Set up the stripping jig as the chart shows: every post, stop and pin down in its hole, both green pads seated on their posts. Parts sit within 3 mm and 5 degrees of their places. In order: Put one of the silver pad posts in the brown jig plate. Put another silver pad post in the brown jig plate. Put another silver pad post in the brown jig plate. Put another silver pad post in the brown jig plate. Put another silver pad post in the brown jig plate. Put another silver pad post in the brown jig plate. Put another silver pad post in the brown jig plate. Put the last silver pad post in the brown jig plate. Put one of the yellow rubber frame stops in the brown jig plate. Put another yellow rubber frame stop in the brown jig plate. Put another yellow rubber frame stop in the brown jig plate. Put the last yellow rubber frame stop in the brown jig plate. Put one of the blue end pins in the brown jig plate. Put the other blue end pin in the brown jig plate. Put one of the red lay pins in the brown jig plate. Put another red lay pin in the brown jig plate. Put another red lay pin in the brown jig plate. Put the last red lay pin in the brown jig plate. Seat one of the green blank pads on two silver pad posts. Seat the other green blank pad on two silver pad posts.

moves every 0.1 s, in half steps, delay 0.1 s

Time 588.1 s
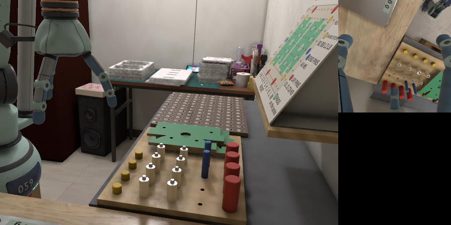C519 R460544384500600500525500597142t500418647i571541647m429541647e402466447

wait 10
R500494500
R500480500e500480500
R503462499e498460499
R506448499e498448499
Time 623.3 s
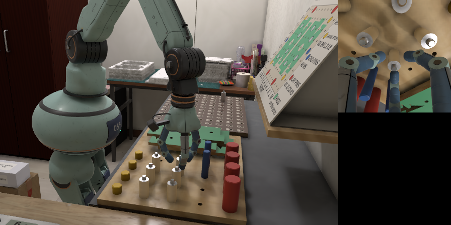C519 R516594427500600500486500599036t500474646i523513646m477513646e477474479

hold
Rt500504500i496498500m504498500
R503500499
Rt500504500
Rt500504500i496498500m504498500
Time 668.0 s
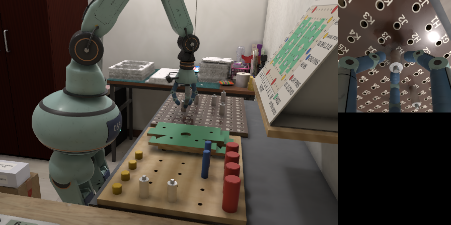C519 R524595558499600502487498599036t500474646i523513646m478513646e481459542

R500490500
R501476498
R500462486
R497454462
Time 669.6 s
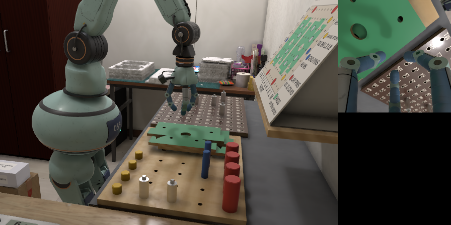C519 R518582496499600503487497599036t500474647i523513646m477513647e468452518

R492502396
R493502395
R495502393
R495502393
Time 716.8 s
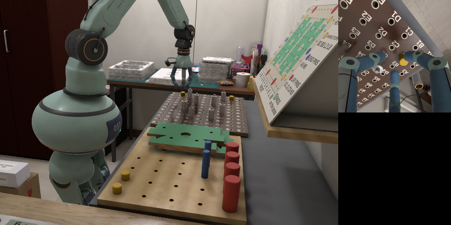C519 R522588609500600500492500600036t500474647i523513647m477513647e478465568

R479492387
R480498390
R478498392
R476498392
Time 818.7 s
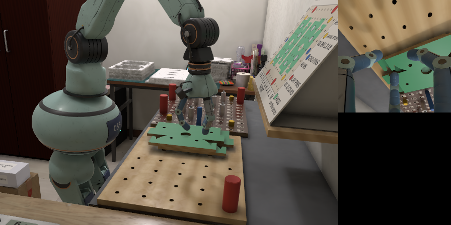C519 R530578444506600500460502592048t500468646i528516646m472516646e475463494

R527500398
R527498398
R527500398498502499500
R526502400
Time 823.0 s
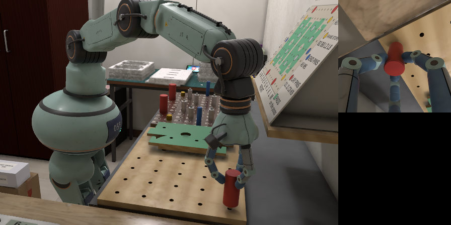C519 R543584392507600498461504592027t500478646i519511646m482510646e486508461

R489462553
R485468577
R482476596
R482484603
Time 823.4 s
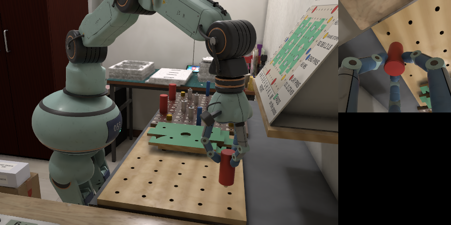C519 R540576402508600498461505592027t500478646i519511646m482510646e484490469

R486492608502500504500
R490496609
R495498608
R497500609
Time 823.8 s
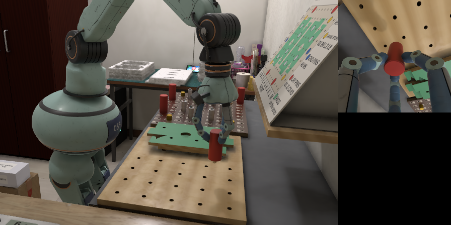C519 R537574426507600498462504592027t500478646i519511646m482511646e480473484

R502500609502500504500
R508498604
R513498603
R519498604502500504500
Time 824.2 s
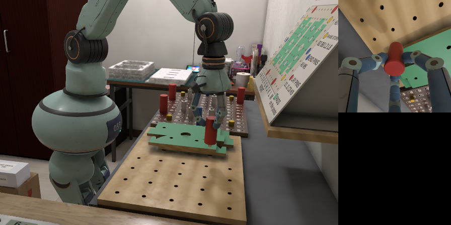C519 R538574450505600498462504592027t500478646i519511646m482511646e478464497

R526498609
R531500605
R534502600502500501500
R540502599
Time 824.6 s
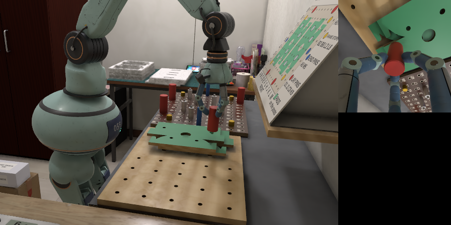C519 R543574473503600499462503592027t500478646i519511646m482511646e479460507

R545500598502500501500
R553498598502500504500
R556500593
R558502589
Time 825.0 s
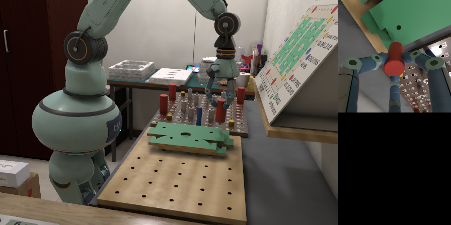C519 R553574495501600499462502592027t500478646i519511646m482511646e484461516

R559502585
R559504578502500501500
R558508572i465482474m534478473
R555512565
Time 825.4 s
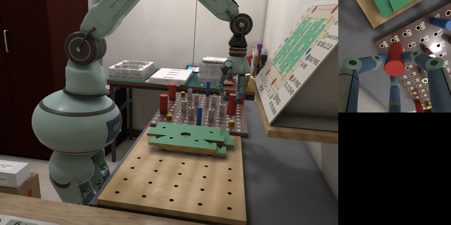C519 R566575513500600499462501592027t500478646i519510646m482511646e492467523

R549518557
R537524542
R525528527
R516528513
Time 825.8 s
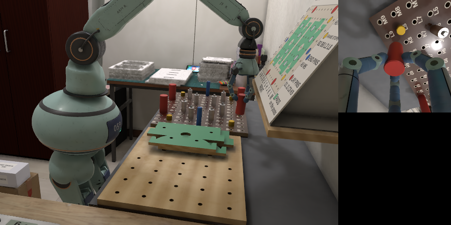C519 R577579526500600499462501592027t500478646i519511646m482511646e500474528

R507522504
R502512501
hold
R498502499
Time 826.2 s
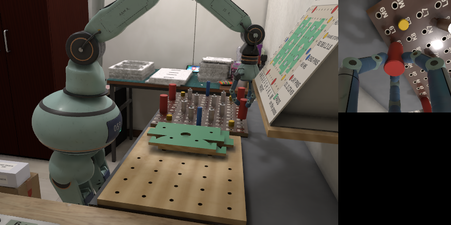C519 R579584527500600500462500592027t500478646i519511646m482511646e503478529

R498500499
hold
hold
R499502502501500496500
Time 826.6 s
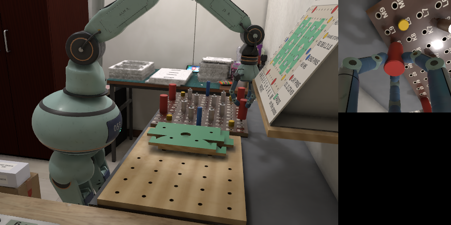C519 R579584527500600500462500592027t500478646i519511646m482511646e503478529

R499506502499500490500m533477473
R500506500
R500508500499500497500
R502512501
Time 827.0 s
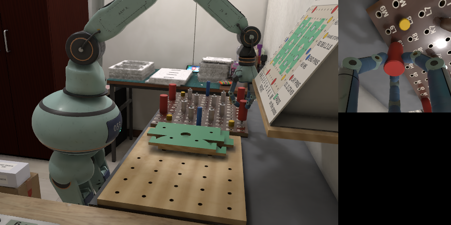C519 R579585528505600499462502592027t500478646i519511646m482510646e502476529

R500514500
R500514500
R500514500
R500510500
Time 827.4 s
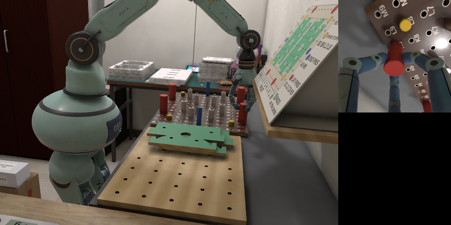C519 R579588528505600499462502592027t500478646i519511646m482510646e503477529

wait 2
Rt500515493i481490490m519487489
Rt500499500i499500500m501500500
Rt500498500i502501500m498501500
Rt500496500i503502500m497502500
Rt500490500i508505500m490506500
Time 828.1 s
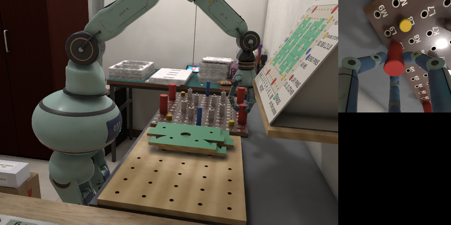C519 R579589528505600499462503592031t500476646i520512646m480511647e503478529

Rt500476500i521512500m478513499
Rt500469500i528516500m472516499
Rt500469500i529517500m472516499
Ri519511500m481511500
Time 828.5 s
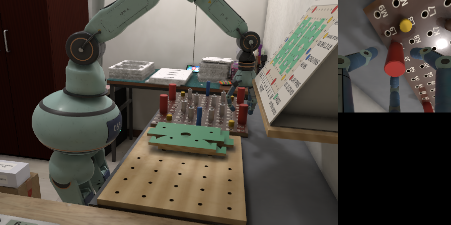C519 R579589528505600499462502592074t500454646i538522647m461522647e504478529

hold
hold
hold
hold
hold
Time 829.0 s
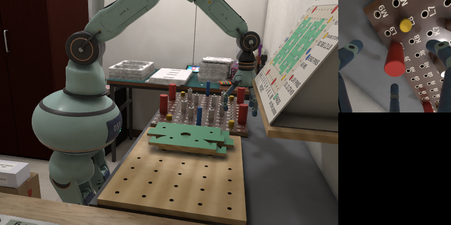C519 R579589528505600499462502592115t500434646i557533647m443533647e504478529

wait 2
R500492500
R500476500
R490462493500502500500
R467454481500504500500
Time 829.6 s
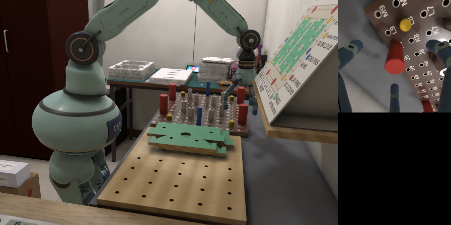C519 R579587528505600499462503592115t500434646i557533647m443533647e503477529

R444460465502510501500
R427474451501518503500
R415486443501526503500
R411496446501530503500
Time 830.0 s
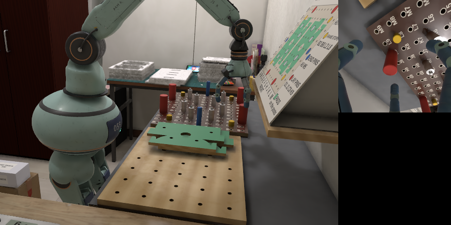C519 R568579520505600499470502595115t500434646i557533647m443533647e493467526

R410500447501532506500
R409502446501532506500
R409504446499532504500
R409510446499532504500
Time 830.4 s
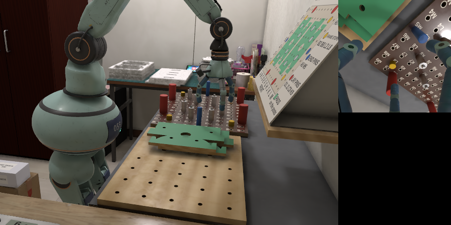C519 R548578509503600500493500600115t500434646i557533647m443533647e481459521

R417520452501528503500
R430532458501522503500
R447540464501516503500
R467544478501508503500
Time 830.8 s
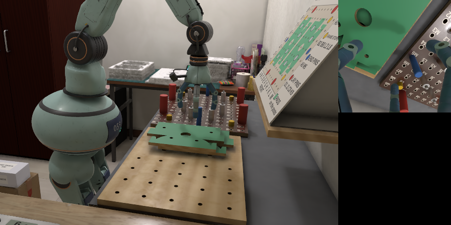C519 R529583498501600500514500599115t500434646i557533647m443533647e474455517

R481538489499504502500
R492528497
R498516499
R500506500
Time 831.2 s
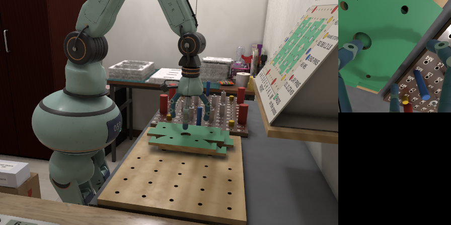C519 R524591495500600500519500598115t500434646i557533647m443533647e477457514

hold
hold
R506510499
R508520498
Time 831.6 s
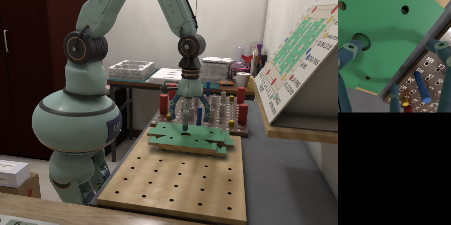C519 R524592495500600500518500598115t500434646i557533647m443533647e478458514

R508522498
R508518498
R512512496
R519504496
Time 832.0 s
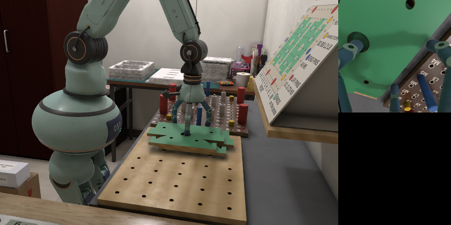C519 R526596494500600500518500598115t500434646i557533647m443533647e482460512

R525502495
R531500494
R528500494
R522502496
